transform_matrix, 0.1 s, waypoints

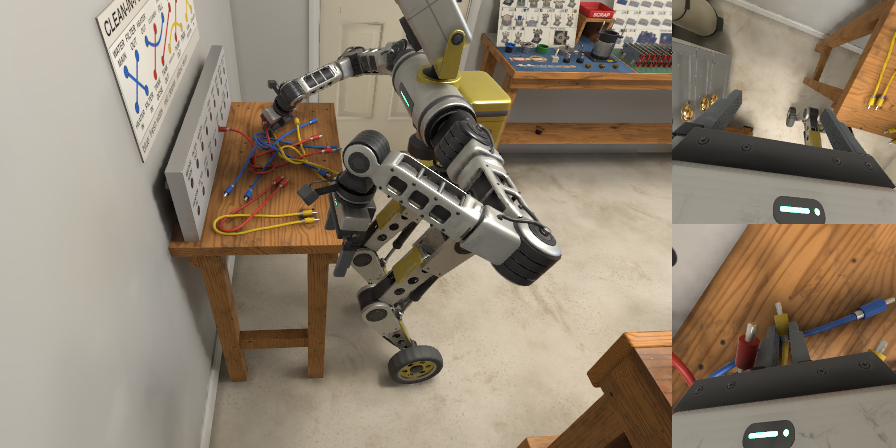R 448 -411 803, 39 -44 -81, -75 -66 0, 16. L 337 380 1011, 20 0 -98, 0 -100 0, 110. Base. Camera 442 920 1590, -14 -71 -69, -99 15 4
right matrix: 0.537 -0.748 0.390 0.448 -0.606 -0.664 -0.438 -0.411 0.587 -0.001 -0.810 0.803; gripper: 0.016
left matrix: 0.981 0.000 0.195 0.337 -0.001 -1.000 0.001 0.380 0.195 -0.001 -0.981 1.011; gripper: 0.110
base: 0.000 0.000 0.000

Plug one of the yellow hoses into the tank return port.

right matrix: 0.543 -0.746 0.386 0.447 -0.602 -0.666 -0.441 -0.412 0.586 0.007 -0.811 0.803; gripper: 0.000
left matrix: 0.982 0.000 0.188 0.337 0.000 -1.000 0.001 0.379 0.188 -0.001 -0.982 1.012
